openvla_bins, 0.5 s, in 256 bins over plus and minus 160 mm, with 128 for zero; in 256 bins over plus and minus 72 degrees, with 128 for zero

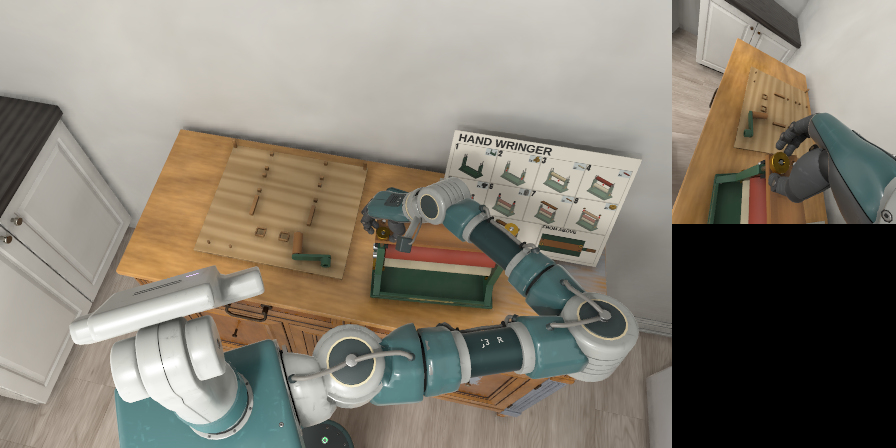R 100 17 1126, 3 50 87, -82 -48 30, 32, tips 15 23 124, 24 71 125, 6 70 125, -10 40 66, -21 39 59. Base. Camera 1256, -2 -48 -88

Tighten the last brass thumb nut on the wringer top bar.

128 129 128 127 79 43 86 128 128 128 128 128 128 128 128 128 128 128 128 128 128 128 128 128 128
